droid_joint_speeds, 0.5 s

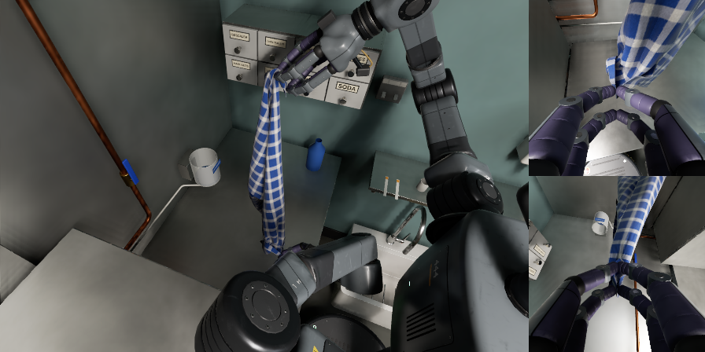R joints 111 80 -57 113 -87 99 113, 512 -310 747, 70 6 -71, -16 98 -7, 0, tips 22 -5 177, 22 8 178, -22 9 176, -22 -10 177. L joints 109 -5 -118 126 -135 82 41, 404 -117 239, 74 -16 -65, -21 -98 0, 0, tips 22 7 177, 22 -11 178, -22 -6 176, -22 6 176. Torso joints 883. Camera 364 235 1078, 22 -60 -77, -93 -36 1

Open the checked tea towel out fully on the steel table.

[-0.01, 0.19, 0.04, 0.03, -0.11, 0.10, -0.58, 1.00, 0.000, 0.000, 0.000, 0.000, 0.000, 0.000, 0.000, 0.000, 0.000, 0.000, 0.000, 0.000, 0.33, 0.42, 0.48, 0.11, 0.68, 0.17, -0.31, 1.00, 0.000, 0.000, 0.000, 0.000, 0.000, 0.000, 0.000, 0.000, 0.000, 0.000, 0.000, 0.000, 0.001]
